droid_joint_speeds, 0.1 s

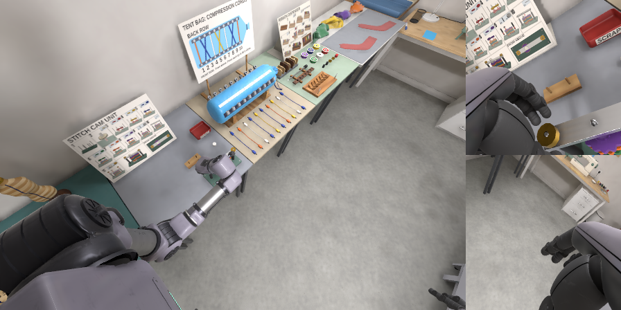R joints -8 59 125 40 -69 32, 455 -425 329, 0 0 -100, 100 0 0, 96, tips 15 -12 123, 26 105 124, 5 106 125, -16 106 122, -40 102 103. L joints -2 -2 95 -38 -100 99, 362 367 129, 2 -1 -100, 23 -97 1, 41, tips 15 -19 124, 23 -75 125, 5 -74 125, -11 -40 66, -27 -38 59. Torso joints 802. Base. Head 45 62. Camera 206 45 916, 33 33 -88, 71 -71 0

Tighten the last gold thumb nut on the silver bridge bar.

[0.01, 0.00, -0.01, 0.00, 0.00, -0.01, 0.00, 0.000, 0.000, 0.000, 0.000, 0.000, 0.000, 0.000, 0.000, 0.000, 0.000, 0.000, 0.000, 0.000, 0.000, 0.000, 0.06, 0.00, -0.05, 0.01, -0.09, 0.00, 0.58, 0.000, 0.000, 0.000, 0.000, 0.000, 0.000, 0.000, 0.000, 0.000, 0.000, 0.000, 0.000, 0.000, 0.000, 0.000, 0.000, 0.000, 0.000, 0.00, 0.00, 0.00]
